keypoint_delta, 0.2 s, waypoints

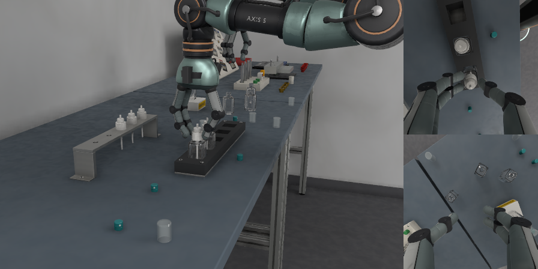R 119 152 1447, 0 100 0, -70 0 -72, 45, tips 0 -32 145, 12 30 146, -12 30 147. L -8 234 827, -1 100 0, 83 1 -56, 24, tips 0 21 146, 12 -20 146, -12 -20 147. Base. Camera 1164, 0 28 96, 100 0 0

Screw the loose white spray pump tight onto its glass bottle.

R500500500503500503496500497t500500500i500499500m500500500 L500500501504500521498500479t500499500i500500500m500500500 B500500500
